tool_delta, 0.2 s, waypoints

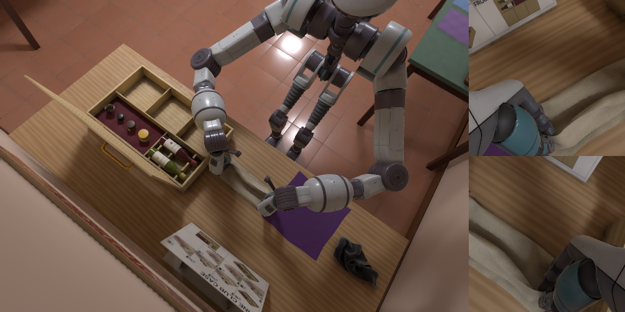R 73 1323 543, 43 79 45, -43 61 -66, 0, tips 21 48 154, 30 67 155, 6 66 154. L 264 1324 377, 28 78 56, 55 -61 58, 0, tips 20 -48 153, 30 -67 155, 6 -65 154. Base. Camera 2197, 7 91 40, 100 -8 0

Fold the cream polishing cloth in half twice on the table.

R499492499500501501531t500483500i500518500m500520500 L498509500500500500531t501518500i500482500m500480501 B500500500
